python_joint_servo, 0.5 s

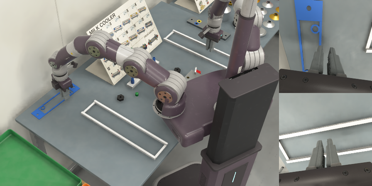R joints 14 28 28 100 0 23 51, 418 -278 63, 0 0 -100, 91 42 0, 11. L joints 38 62 3 69 0 46 67, 470 504 44, -1 -1 -100, -97 -26 1, 15. Torso joints 750. Base. Camera -832 794 1445, 60 -32 -73, -46 -89 0
right.servo_j([0.248, 0.495, 0.493, 1.744, 0.005, 0.405, 0.886])
right.gripper.move(0.011)
left.servo_j([0.658, 1.080, 0.059, 1.202, 0.005, 0.811, 1.168])
left.gripper.move(0.015)
torso.move(0.750)
base.move(0.000, 0.000, 0.000)

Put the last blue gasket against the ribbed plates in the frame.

right.servo_j([0.247, 0.495, 0.493, 1.744, 0.003, 0.405, 0.888])
left.servo_j([0.675, 1.193, 0.032, 1.075, -0.003, 0.841, 1.278])
left.gripper.move(0.014)
